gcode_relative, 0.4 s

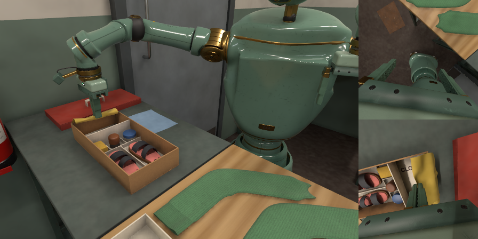R 493 -531 84, 0 0 -100, -43 -90 0, 2. L 370 161 183, 0 0 -100, 0 -100 0, 110. Base. Camera 1007 -47 414, -82 -32 -47, -36 93 0

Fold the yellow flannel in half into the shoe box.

T1 G91 G1 X5.6 Y11.0 Z-7.0 A0.0 B0.0 C0.0 S0.0
